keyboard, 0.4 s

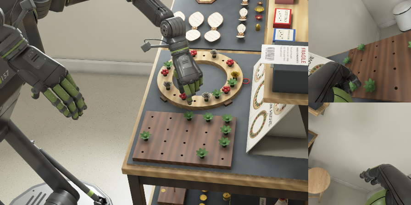R -273 718 803, 0 100 0, 90 0 -43, 96, tips 15 -12 123, 21 106 124, 4 106 125, -13 107 122, -28 104 102. L -3 1121 1234, 1 100 -4, -35 4 93, 31, tips 15 -15 125, 15 -78 125, 6 -44 74, -10 -40 66, -22 -40 59. Base. Camera 1217, -6 68 73, 100 9 0

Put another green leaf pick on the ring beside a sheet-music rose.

L> a71 r1 s62 e9
